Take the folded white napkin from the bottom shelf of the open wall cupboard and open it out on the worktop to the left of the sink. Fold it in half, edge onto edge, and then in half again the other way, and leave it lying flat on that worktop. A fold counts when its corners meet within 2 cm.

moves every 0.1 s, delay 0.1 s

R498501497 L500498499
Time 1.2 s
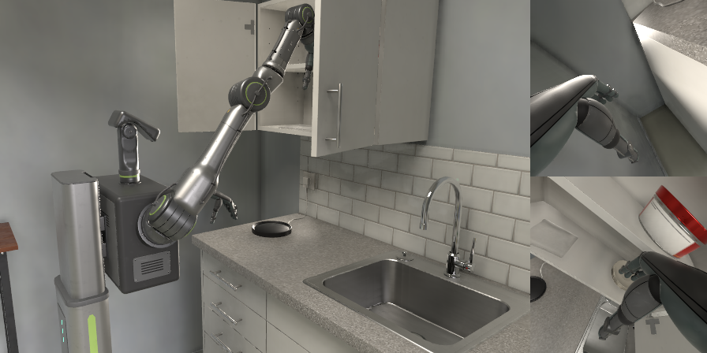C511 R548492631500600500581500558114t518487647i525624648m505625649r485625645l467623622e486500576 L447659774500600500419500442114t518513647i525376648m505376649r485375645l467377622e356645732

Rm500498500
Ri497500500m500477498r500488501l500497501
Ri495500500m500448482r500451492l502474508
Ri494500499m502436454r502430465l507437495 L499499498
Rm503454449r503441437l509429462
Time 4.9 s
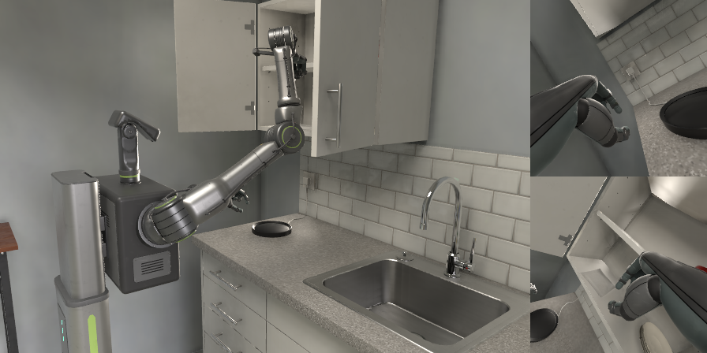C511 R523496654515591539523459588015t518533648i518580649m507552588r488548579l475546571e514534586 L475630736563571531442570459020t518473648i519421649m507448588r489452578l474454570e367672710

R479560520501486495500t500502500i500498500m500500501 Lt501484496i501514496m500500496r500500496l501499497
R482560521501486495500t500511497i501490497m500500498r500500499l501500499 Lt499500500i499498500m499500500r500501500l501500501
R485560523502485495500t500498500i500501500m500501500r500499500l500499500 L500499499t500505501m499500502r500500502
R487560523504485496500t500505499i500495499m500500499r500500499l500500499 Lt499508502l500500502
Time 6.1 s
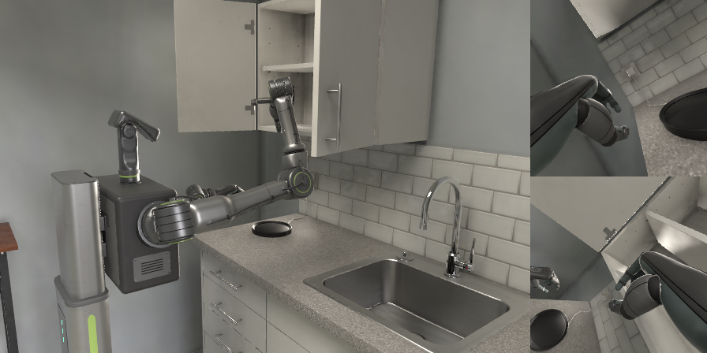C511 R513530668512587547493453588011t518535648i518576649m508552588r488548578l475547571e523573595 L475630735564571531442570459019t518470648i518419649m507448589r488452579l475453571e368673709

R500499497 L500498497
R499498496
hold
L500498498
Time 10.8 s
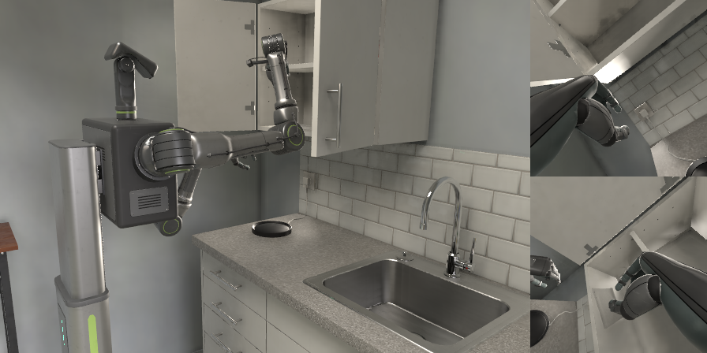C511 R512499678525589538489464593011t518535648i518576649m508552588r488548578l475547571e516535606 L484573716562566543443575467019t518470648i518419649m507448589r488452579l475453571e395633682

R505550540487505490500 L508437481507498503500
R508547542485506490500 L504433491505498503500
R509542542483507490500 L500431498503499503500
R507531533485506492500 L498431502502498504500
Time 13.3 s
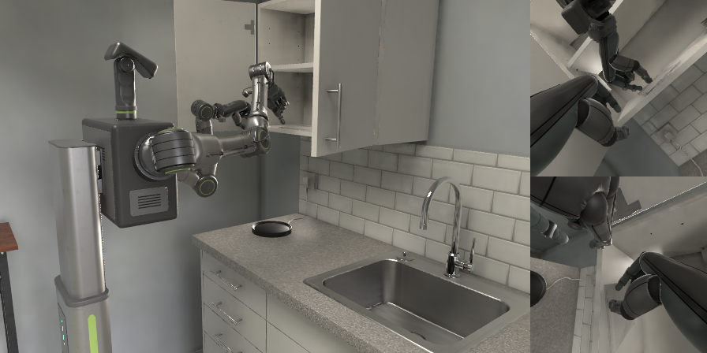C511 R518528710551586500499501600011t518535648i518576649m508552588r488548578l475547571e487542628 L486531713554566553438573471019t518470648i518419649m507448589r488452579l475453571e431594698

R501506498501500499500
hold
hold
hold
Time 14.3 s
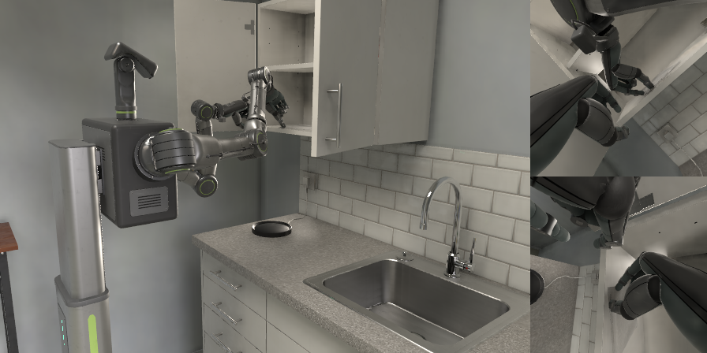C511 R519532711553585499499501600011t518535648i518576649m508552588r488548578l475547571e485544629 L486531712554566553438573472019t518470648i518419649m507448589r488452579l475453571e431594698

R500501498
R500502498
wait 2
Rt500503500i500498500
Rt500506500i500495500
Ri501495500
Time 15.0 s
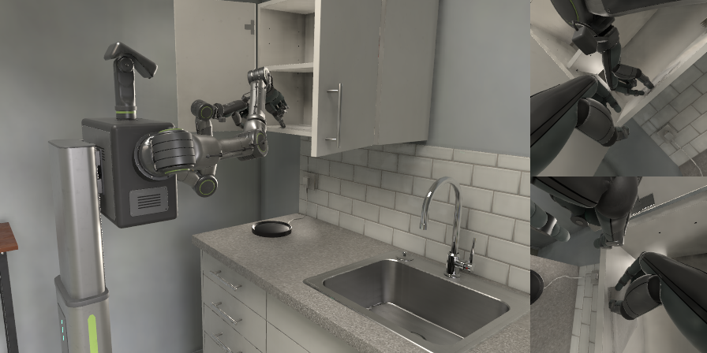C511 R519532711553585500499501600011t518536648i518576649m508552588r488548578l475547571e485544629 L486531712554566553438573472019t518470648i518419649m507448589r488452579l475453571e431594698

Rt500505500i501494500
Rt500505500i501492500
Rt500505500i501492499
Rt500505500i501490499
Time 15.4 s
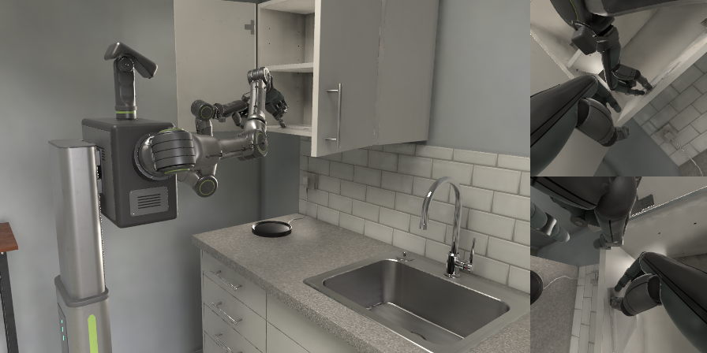C511 R518531712553585500499500600002t518542648i518573651m508552588r488548578l475547571e485544629 L486531712554566553438573471019t518470648i518419649m507448589r488452579l475453571e431594698

Rt500505500i501489499
Rt500505500
Rt500505499i502489497
Rt500506500
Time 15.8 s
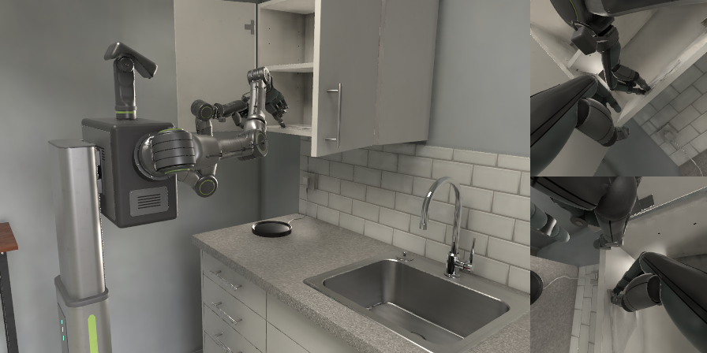C511 R518531712553585500499500600000t518548649i519565650m508552588r488548578l475547571e485544629 L486531712554566553438573472019t518470648i518419649m507448589r488452579l475453571e431594698

Rt501508498i501492498
R500501497t503521493i503482493m500500497r500500497l500500497
R497498495t505532486i506471486m500500496r500500496
R493497492t505533485i506468484l501500497
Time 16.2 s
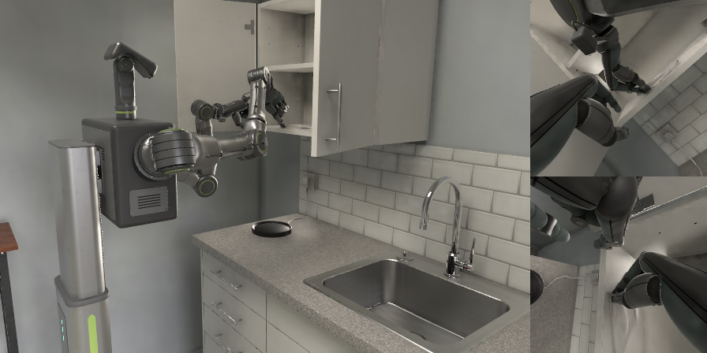C511 R519531711553585500499501600000t517550649i521561650m508552587r488548578l475547570e485544629 L486531712554566553438573472019t518470648i518419649m507448589r488452579l475453571e431594698

R486497488m500500496r500500497l501501497
R482494485t506529487i505471486m500500496r500500497l501501497
R483490484500500499500t506525490i505475489m500500496r500500497l500500497
R490486486501500498500t506528488i505473487m500500496r500501497l500500497
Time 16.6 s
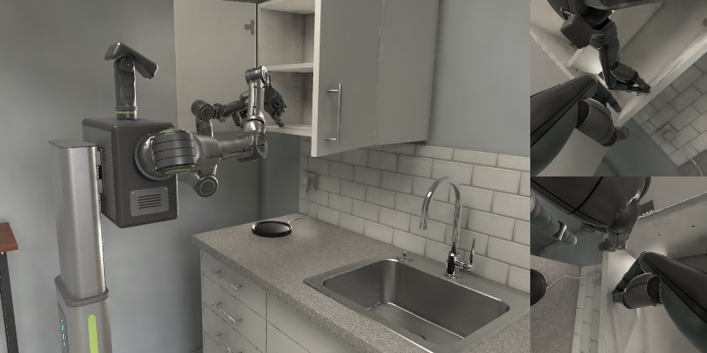C511 R516531709553585500499501600000t514551648i520560649m508552582r489548573l475548566e484546629 L486531712554566553438573471019t518470648i518419649m507448589r488452579l475453571e431594699

R501482489501499497500t507531487i506470485m500500496r500501497
R510479493502499496500t507532486i506469484m500500497r500501497l500501497
R515476495502498496500m500501497r499501497
R515477496502499496500t504500499i500501500m500500503r499501501l500500502
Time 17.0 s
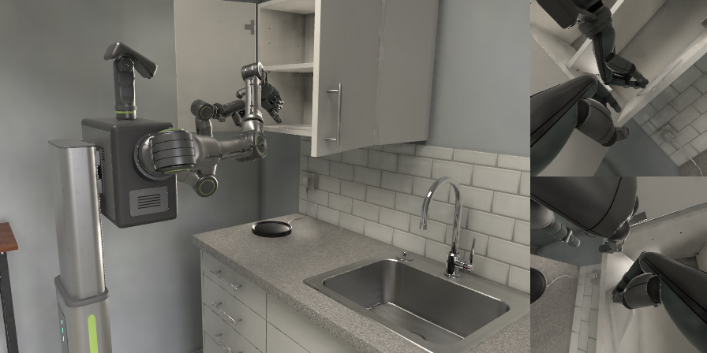C511 R514527706555583501499500600000t514551648i520560649m508552577r489549570l475548563e485545629 L486531712554566553438573472019t518470648i518419649m507448589r488452579l475453571e431594698

R511482496502499497500t504504498i500497499m500500507r500500505l500499505
Rt504511496i501490496r500499506
Rt505530487i505471486m500500501r500500501l501500501
Rt506530487i506471486m500500496r500501497l501501498
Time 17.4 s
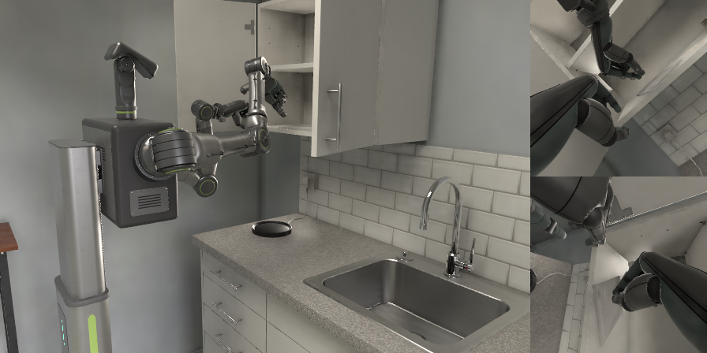C511 R518520705558581504497498600000t515549648i520562650m508552582r488549573l474547566e488541628 L486531712554566553438573472019t518470648i518419649m507448589r488452579l475453571e431594699

Rt506530487m500500496l501501497
Rt507527489i505474488m500500496r500501497l500501497
Rt507526489i505475488m500501497r500501497
Rt506522491i504478490l500501498
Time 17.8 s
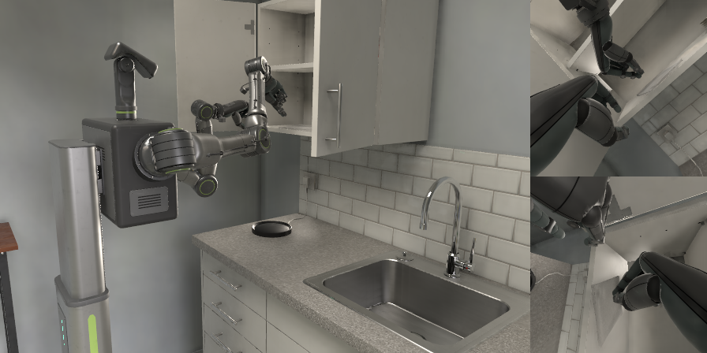C511 R519520705559581504497497600000t514551647i520561649m508552578r488550570l475548563e488541628 L486531712554566553438573472019t518470648i518419649m507448589r488452579l475453571e431594699

Rt506520493i504480492m500501500l500501500
Rt506522492i504478491r499500500
Rt506520493i504480492m500500501l500500501
Rt504501500i500501500m500499503r500499503l501499502
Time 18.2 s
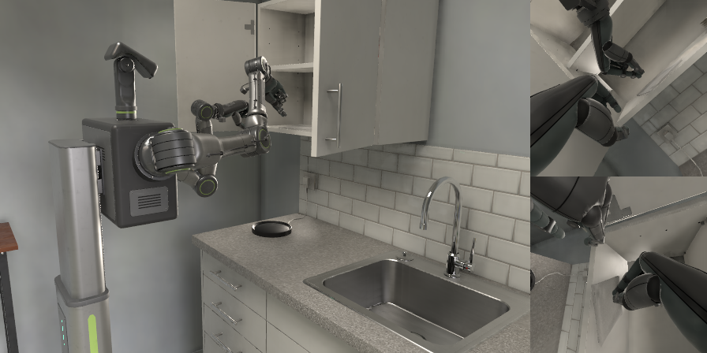C511 R519520705559581504497497600000t514550648i520560649m508553577r488550568l474549562e488541628 L486531712554566553438573472019t518470648i518419649m507448589r488452579l475453571e431594699

Rt504501500m500499506r500498505l501498504
Rm500499507r500498507l501498506
Rt505523491i504477491m500500503r500500503l500499503
Rt505527488i505473488m500500498r500501498l500501498
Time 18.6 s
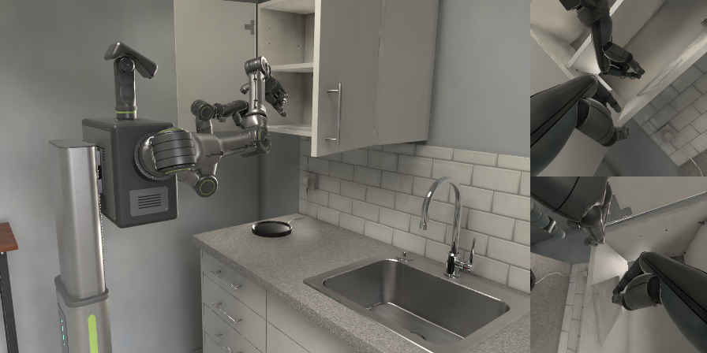C511 R519520705559581504497497600000t515549648i520563650m508552584r488548575l475547567e488541628 L486531712554566553438573472019t518470648i518419649m507448589r488452579l475453571e431594699

R500501498500499500500t505526489i504475489m500500496r500500498l501500498
R500508500500496503500t505514494i502487495m500500499
R501516501500492506500t505496499i499507500m500500505r500500502l501499503
R502522502500490508500t503484501i498510499m500500507r500501504l500499505
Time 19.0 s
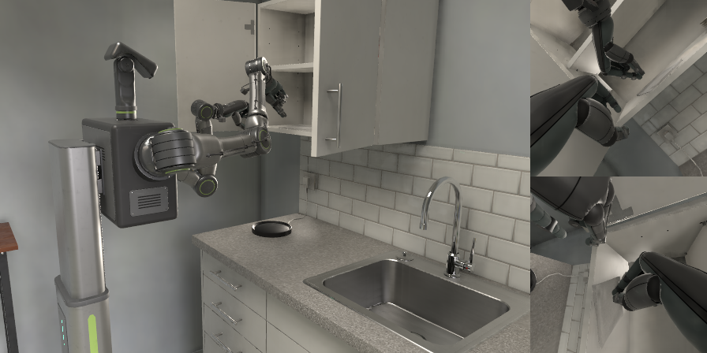C511 R519521706557582505495497600000t514550648i521561649m508552581r488548573l475547566e488542628 L486531712554566553438573472019t518470648i518419649m507448589r488452579l475453571e431594699

R503523502501490508500t503484501i498514500m500500506r500501504
R502520501501493506500t501488501i498512501r500500502
R500515500i499508501r500499502
R499512498
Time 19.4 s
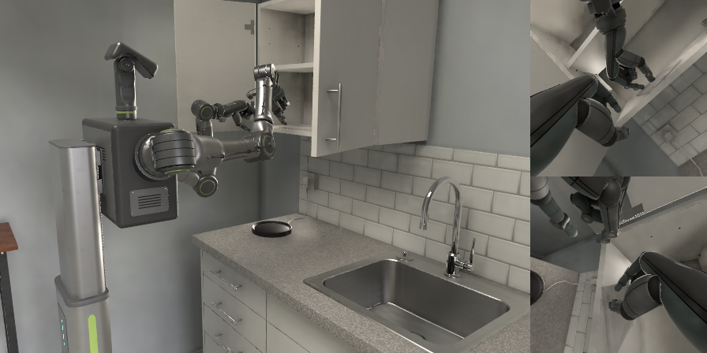C511 R519529707550586511485496599011t518534648i519575649m508552588r488549577l475546571e491546625 L486531712554566553438573472019t518470648i518419649m507448589r488452579l475453571e431594698

R498510498
hold
hold
Rt501500500
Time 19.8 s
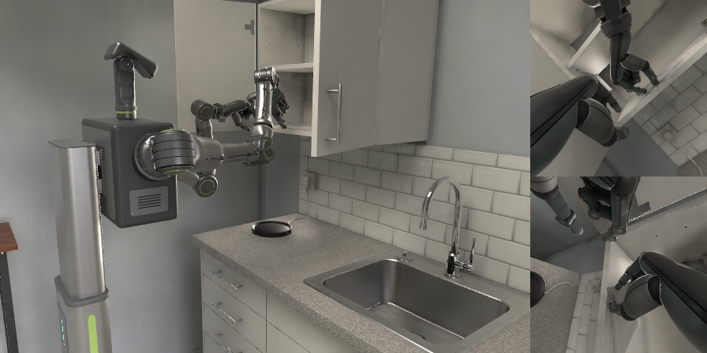C511 R519531707550586511485496599013t517534648i518577650m508552588r488548578l475546571e491549625 L486531712554566553438573472019t518470648i518419649m507448589r488452579l475453571e431594699

R501502498
hold
Rt502500500i500498500
Rt501504500i500495500
R501503498502499501500i500494500
Rt501505500i500493499
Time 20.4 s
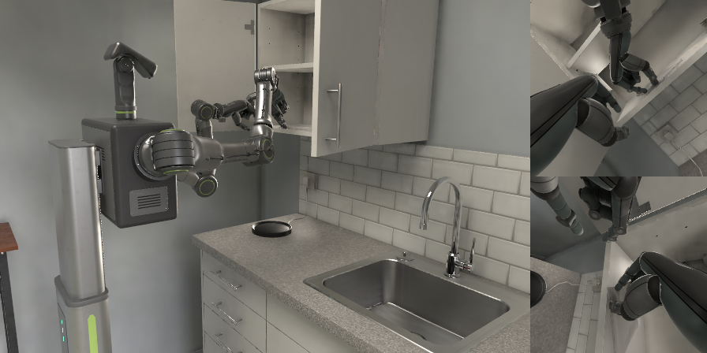C511 R519532707550586511485496599010t516535648i518574650m508552588r488548578l475546571e491549625 L486531712554566553438573472019t518470648i518419649m507448589r488452579l475453571e431594699

Rt502505500i501493500
Rt502505500i501494500
Rt503505500i501494500
Rt502506500i501493500
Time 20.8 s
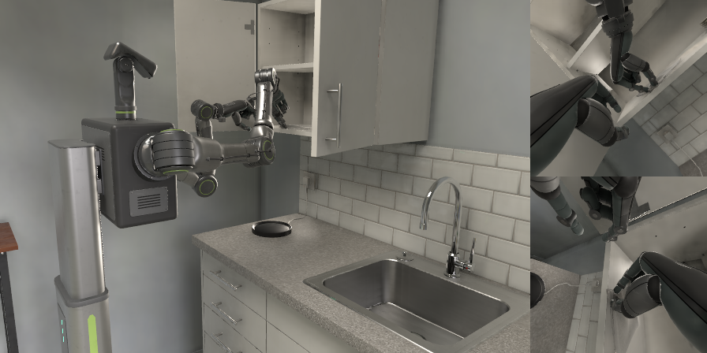C511 R519532707549586513484494599003t515539648i519568650m508552588r488548578l475546571e492550625 L486531712554566553438573472019t518470648i518419649m507448589r488452579l475453571e431594699

Rt502506500i501493499
Rt502507500i501492499
Rt502507499i501493498
Rt503507499
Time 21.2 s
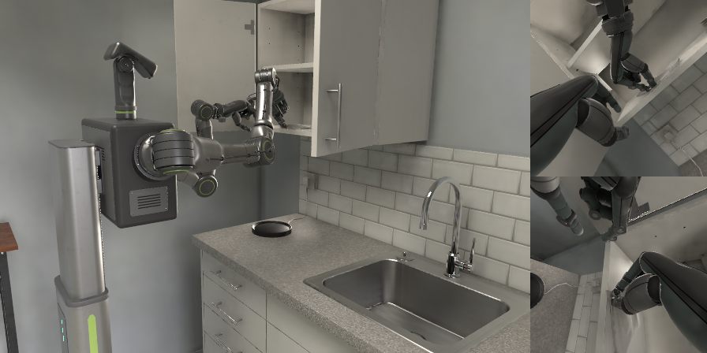C511 R519532707549586513484494599000t515544649i520562650m508552588r488548578l475546571e492550625 L486531712554566553438573472019t518470648i518419649m507448589r488452579l475453571e431594699

Rt503504499
R500499498t504516495i503486495m500500498r500500499l500500499
R500495498t505527490i505476489m500500496r500500496l501500497
R499489497t506534486i506469484
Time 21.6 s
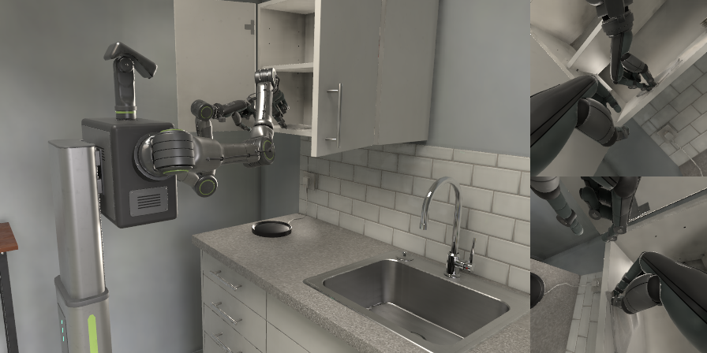C511 R519531707549586513484494599000t516544649i521559649m508552587r488548578l475546570e492550625 L486531712554566553438573472019t518470648i518419649m507448589r488452579l475453571e431594699

R497484496m500500496r500500496l501501497
R496484495t505525491i504477490m500500496r500500497l501501497
Rt504516495i503485494m500500496r500500497l501501497
Rm500500496r500501497l500501497
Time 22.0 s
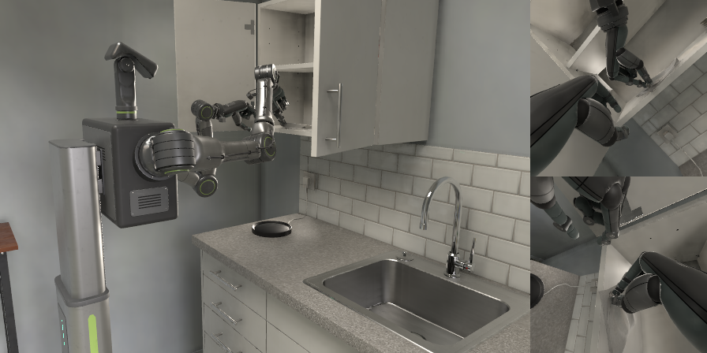C511 R518528707549586513484494599000t516545648i521559649m508552582r488548573l475547566e492547625 L486531712554566553438573472019t518470648i518419649m507448589r488452579l475453571e431594699

R500498498m500500496r500501497l500500497
Rr500501497l500500497
Rm500500497r499501497l500501498
Rm500501497
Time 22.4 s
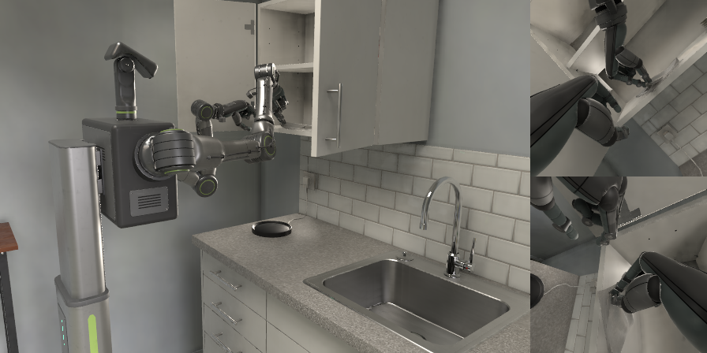C511 R518527707549586513484494599000t516545649i522560649m508552578r489549569l475548563e492546625 L486531712554566553438573472019t518470648i518419649m507448589r488452579l475453571e431594699

Rr499501498l500501499
Rm500501499r500502498l500501499
hold
hold
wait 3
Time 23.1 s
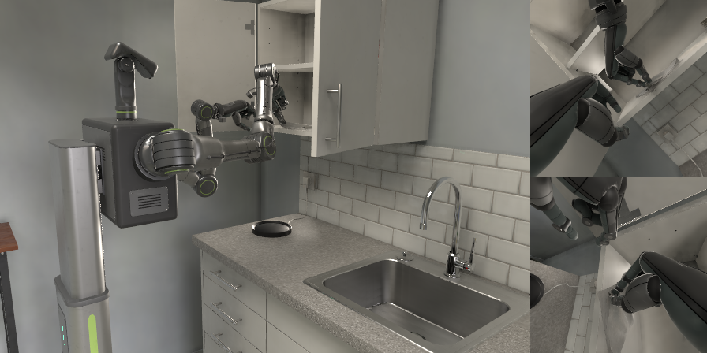C511 R518527707549586513484494599000t516545649i522560649m508553575r488551566l474550560e492546625 L486531712554566553438573472019t518470648i518419649m507448589r488452579l475453571e431594699

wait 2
R501494495500499499500 L508501489499506495500t500498500i500500501
R503490493501499497500 L517503480497513491500t500497500i500502500m500500499
R505486491501500496500 L524505472496518488500t501491499i501507499m500500497r500500498l500500498
R505486490501500496500 L526505469495519486500t500499500i500501500m501500500r499500500l501500500
R505486490501500496500 L527505469495520486500m500500501l500500501
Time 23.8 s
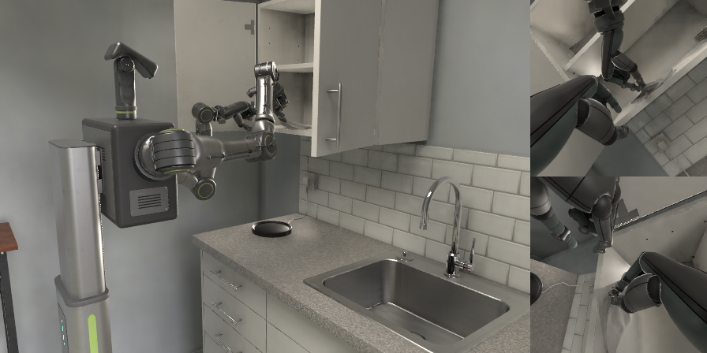C511 R519525706550585514483494598000t516545649i522560649m508553575r488551566l474550560e493545624 L489532709561563547440576475016t518468648i518420649m507448588r488452579l475453571e429598697

R505486490500500496500 L525505471495519486500r500500501l500500501
R504490492 L518504479497514490500t500502500
L510502487
hold
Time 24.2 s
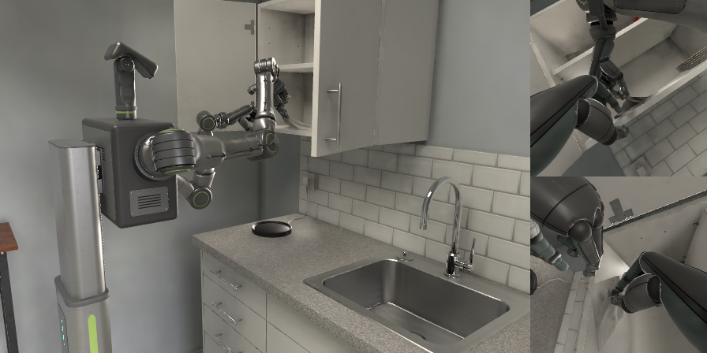C511 R521521703554583514483494598000t516546649i522560649m508553575r488551566l474550560e495543624 L499534698579555528448584483015t518468648i518420650m507448588r488452579l474453571e425607692

hold
hold
hold
hold
hold
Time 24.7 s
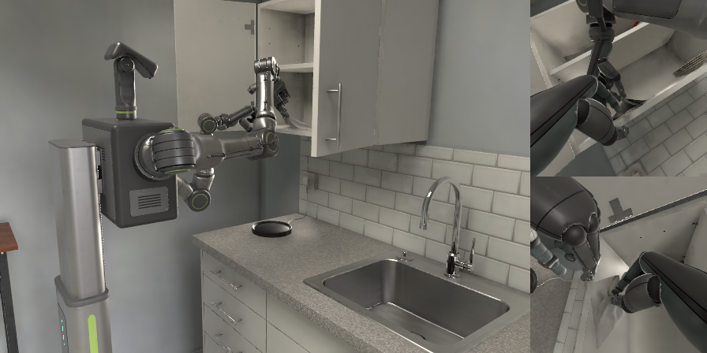C511 R521520703555583514483495598000t516546649i522560649m508553575r488551566l474550560e495543624 L501534697581553526450585484016t518468648i518420650m507448588r488452579l474453571e425608691

L499499497
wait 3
R499499498501500500500
hold
hold
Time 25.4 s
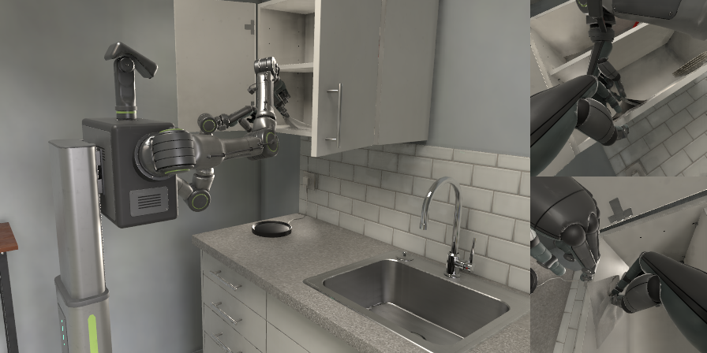C511 R521520703555583514483495598000t516546649i522560649m508553575r488551566l474550560e495543624 L500534697581553526450585484016t518468648i518420650m507448588r488452579l474453571e425608691

hold
hold
hold
hold
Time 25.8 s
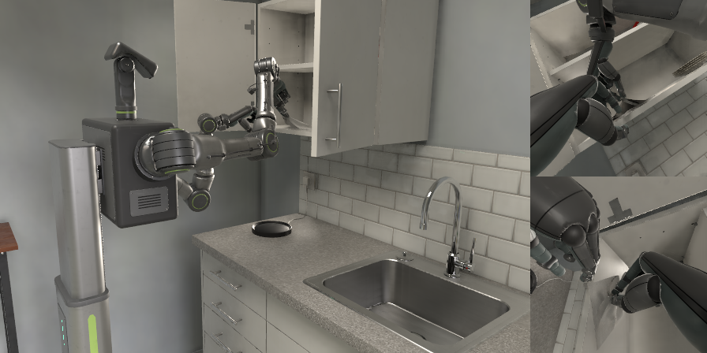C511 R521520703555583514483494598000t516546649i522560649m508553575r488551566l474550560e495544624 L500534697581553526450585484016t518468648i518420650m507448588r488452579l474453571e425608691

hold
hold
hold
hold
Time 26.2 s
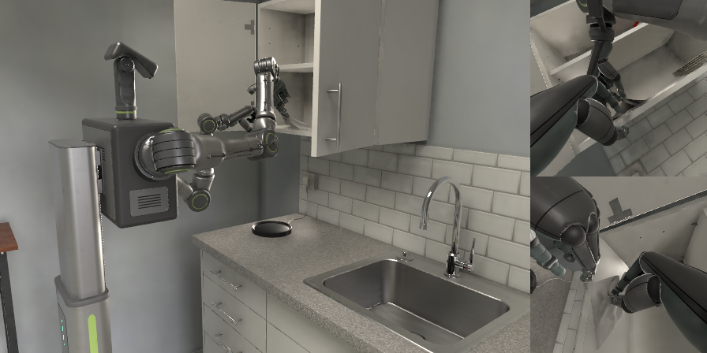C511 R521520703555583514483494598000t516546649i522560649m508553575r488551566l474550560e495544624 L500534697581553526450585484016t518468648i518420650m507448588r488452579l474453571e425608691

hold
hold
hold
hold
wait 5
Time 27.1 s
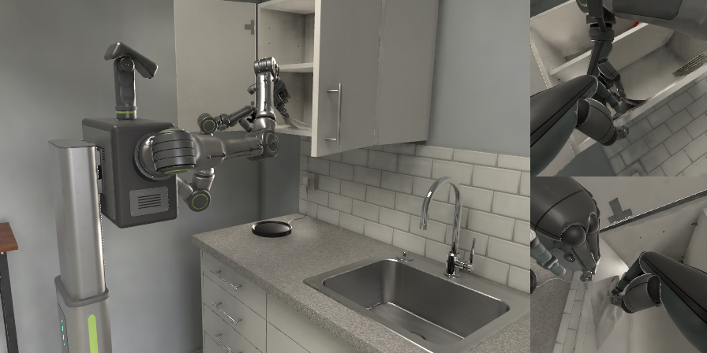C511 R521520703555583514483494598000t516546649i522560649m508553575r488551566l474550560e495544624 L500534697581553526450585484016t518468648i518420650m507448588r488452579l474453571e425608691

hold
hold
hold
hold
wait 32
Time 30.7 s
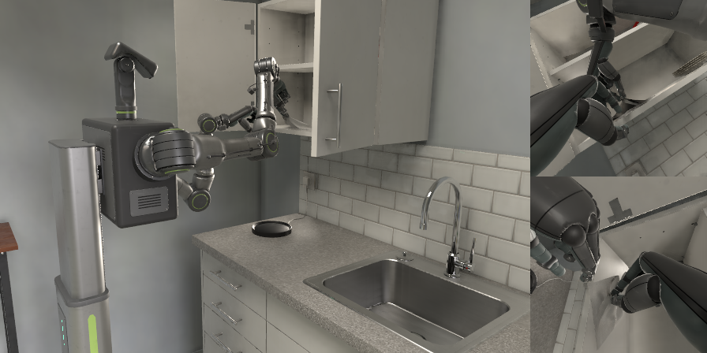C511 R521520703555583514483494598000t516546649i522560649m508553575r488551566l474550560e495544624 L500534697581553526450585484016t518468648i518420650m507448588r488452579l474453571e425608691

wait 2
R500499494
R501500490
R502501487
R502502486
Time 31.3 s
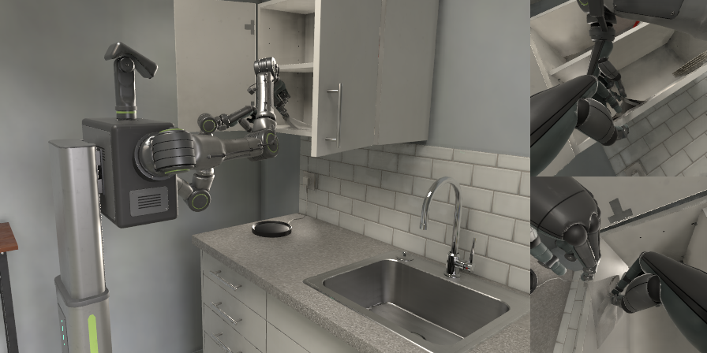C511 R521520702555583514483494598000t516546649i522560649m508553575r488551566l474550560e495544623 L500534697581553526450585484016t518468648i518420650m507448588r488452579l474453571e425608691

R501502486
R501501487
R500500490
hold
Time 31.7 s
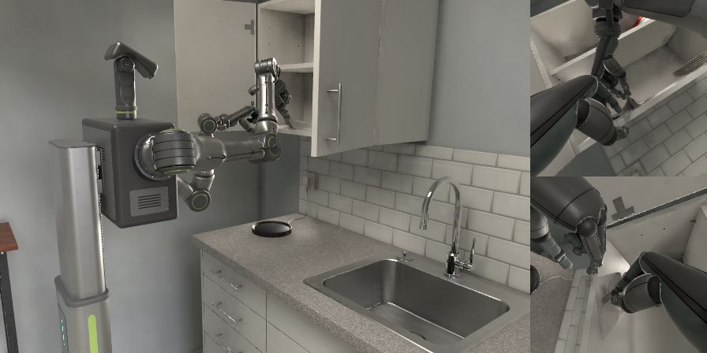C511 R522521699555582515483494598000t516546649i522560649m508553575r488551566l474550560e497547622 L501534697581553525449585484016t518468648i518420650m507448588r488452579l474453571e425608691

hold
hold
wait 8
R497502493500500502500
R494505488501501504500
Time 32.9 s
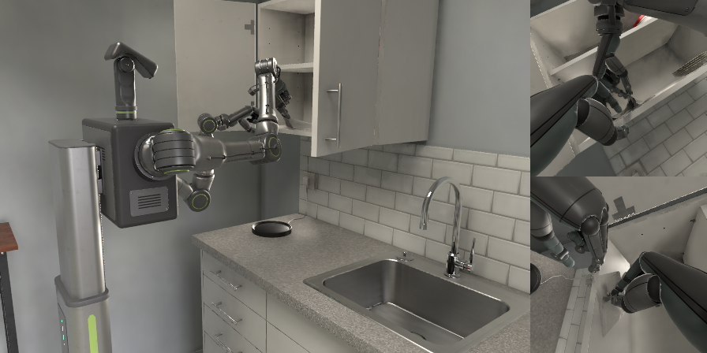C511 R522521697555583514483494598000t516546649i522560649m508553575r488551566l474550560e497547622 L500534697581553526450585484016t518468648i518420650m507448588r488452579l474453571e425608691

R492508484501501505500
R491508483501501506500
R490508483501501506500
R491508484501501506500
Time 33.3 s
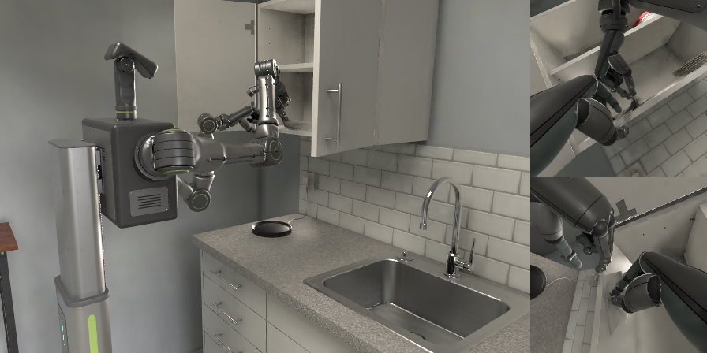C511 R520523694551584515484493598000t516546649i522560649m508553575r488551566l474550560e498550621 L500534697581553525450585484016t518468648i518420650m507448588r488452579l474453571e425608691

R493505488500501505500
R497501494t503518494i501483493
R505496502499501499500t503516495i501484494
R511492509499501496500
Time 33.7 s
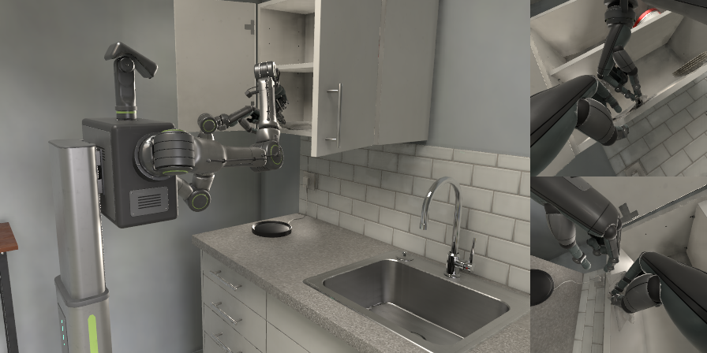C511 R517526690546587515485491599000t516546649i522560649m508553575r488551566l474550560e499553620 L500534697581553525450585484016t518468648i518420650m507448588r488452579l474453571e425608691

R516489514499501494500
R518487516499501493500t503521493i500482492
R518487517499501492500t503524492i501479491
R518488516500501492500t503527490i501477489
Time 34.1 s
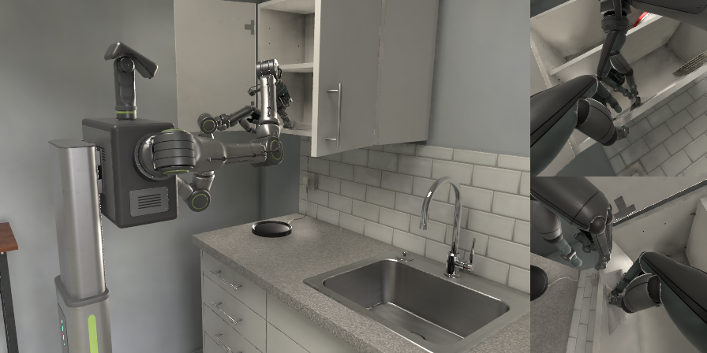C511 R522523694550585513486493599000t517545649i523558649m508553575r488551566l474550560e498549620 L500534697581553526450585484016t518468648i518420650m507448588r488452579l474453571e425608691

R513491511t505530488i503475487
Rt506532487i505472486
Rt507533486i506469484
R500498498t506526490i504476489
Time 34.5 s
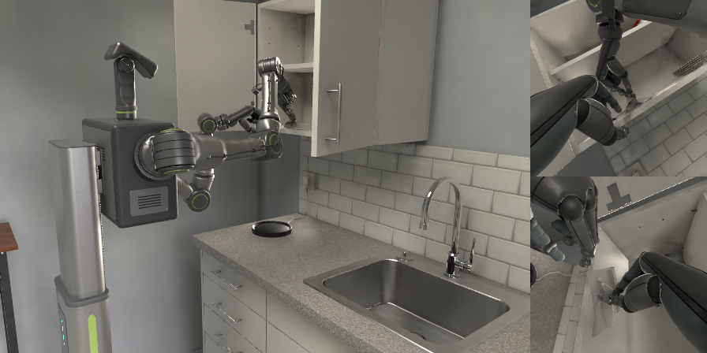C511 R527520699556582512487495599000t514546648i520559649m508553575r488551566l474550560e498544621 L500534697581553526450585484016t518468648i518420650m507448588r488452579l474453571e425608691

Rt505518494i503484493m500501499l500501499
Rt505517495i502485494
hold
Rl501499501
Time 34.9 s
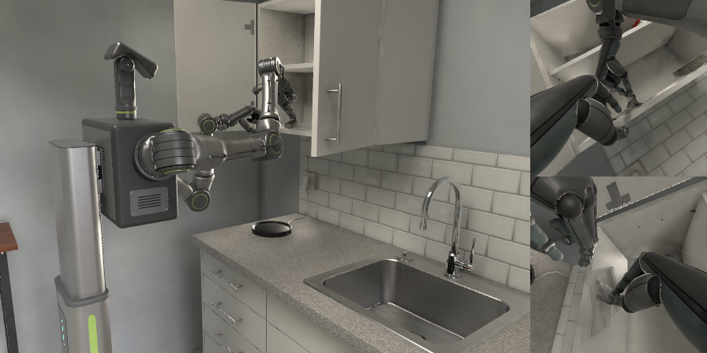C511 R527520699556582512487494599000t514546648i520560649m508554574r488551566l474550560e498544621 L500534697581553526450585484016t518468648i518420650m507448588r488452579l474453571e425608691

R499499498m500499501
hold
hold
R499499498
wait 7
L502499499
L512500503
L523501508
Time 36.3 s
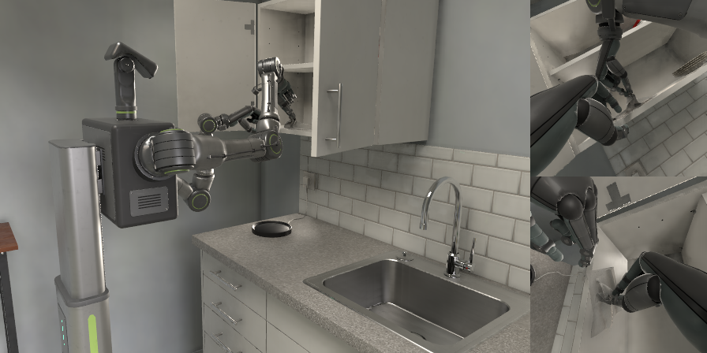C511 R527520699556582512487494599000t514546649i520559649m508553575r488551566l474549560e498544621 L501534697581553526450585484016t518468648i518420650m507448588r488452579l474453571e425608691

L532502512
L534503513
L526506510500500499500
L516508506
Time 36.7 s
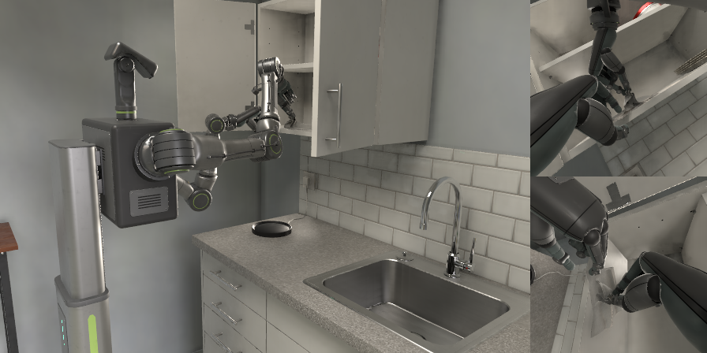C511 R527520699556582512487494599000t514546649i520559649m508553575r488551566l474549560e498544621 L509535701581553525449585484016t518468648i518420650m507448588r488452579l474453571e426608690

hold
hold
L498500496
L495500495
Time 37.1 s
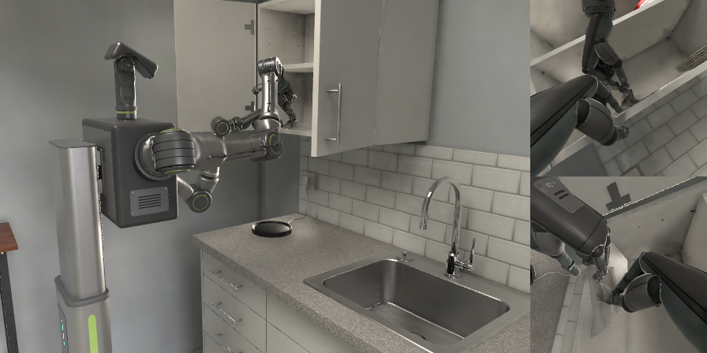C511 R527520699556582512487494599000t514546649i520559649m508553575r488551566l474549560e498545621 L513537703581553525450585484016t518468648i518420650m507448588r488452579l474453571e426609689

L494500493
L493499494
hold
L496498496
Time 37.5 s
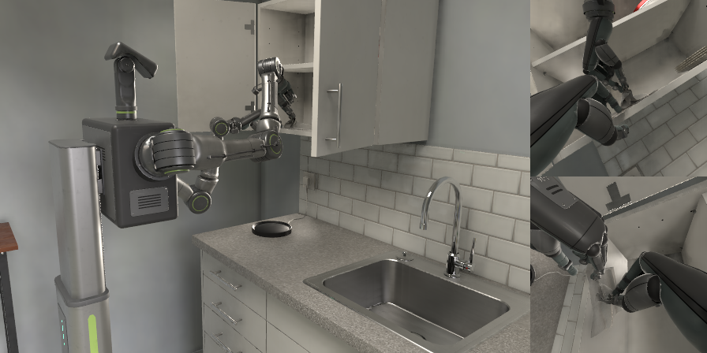C511 R527520699556582512487494599000t514546649i520559649m508553575r488551566l474549560e498544621 L512537702581553525450585484016t518468648i518420650m507448588r488452579l474453571e426610688

L498499497
hold
L500499498
hold
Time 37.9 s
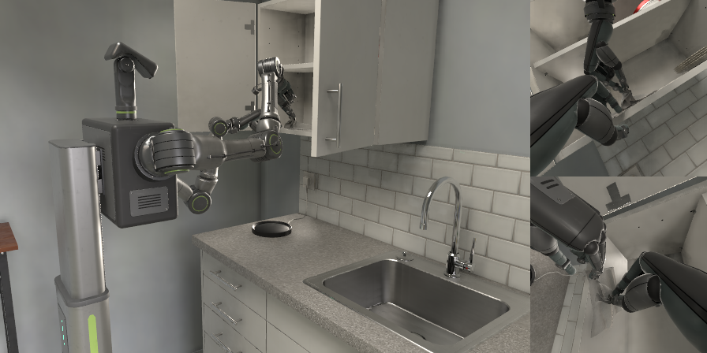C511 R527520699556582512487494599000t514546649i520559649m508553575r488551566l474549560e498544621 L511537701581553525450585484016t518468648i518420650m507448588r488452579l474453571e426610687

hold
hold
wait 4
L504499503
L508500506
